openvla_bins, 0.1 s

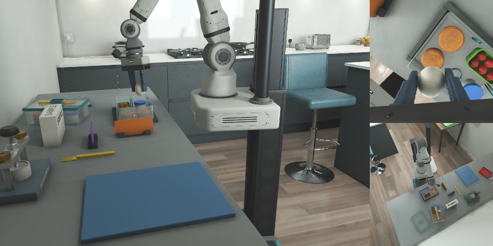R -179 -136 1222, 11 96 26, -84 -5 54, 42. Base. Camera 383, -2 -95 -32

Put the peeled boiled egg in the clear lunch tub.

125 124 143 128 128 128 94 128 128 128
